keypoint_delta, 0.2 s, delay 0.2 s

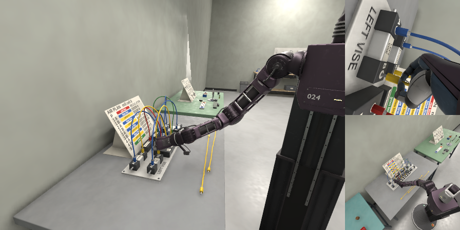R -71 458 822, -41 56 73, -87 0 -49, 0, tips 14 31 90, 16 45 92, 5 38 53, -9 36 47, -19 35 43. Base. Camera 541, 1 31 95, 100 -2 0

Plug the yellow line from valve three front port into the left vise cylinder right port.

R503504499500500499500500499t504523483i506478481m500500500r500500500l500500500 B500500500
